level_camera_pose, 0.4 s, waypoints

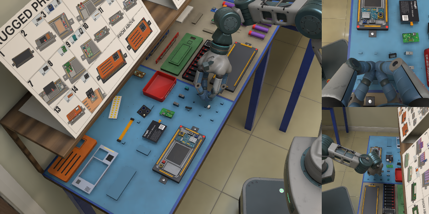R 78 1001 763, -25 87 -43, -31 35 88, 4, tips 0 -10 157, 10 0 157, 0 13 158, -12 0 158. Base. Camera 1061, -6 81 58, 100 8 0
R520750441475587457469535588004t500500500i500500500m500500500r500500500 B500500500

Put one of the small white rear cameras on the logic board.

R504748418475587457469535588000t500507497i491500495m500488494r512500494
